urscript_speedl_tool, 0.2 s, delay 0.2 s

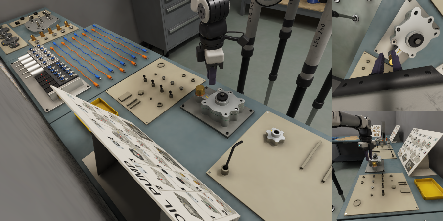R 93 443 567, 0 100 0, 2 0 -100, 21. Base. Camera 527, -9 71 70, 99 13 0

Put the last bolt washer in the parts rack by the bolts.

speedl(in_tool([0.016, 0.011, 0.061, 0.00, 0.00, 0.00]), a=5)
rq_move(207)
set_base([0.000, 0.000, 0.00])
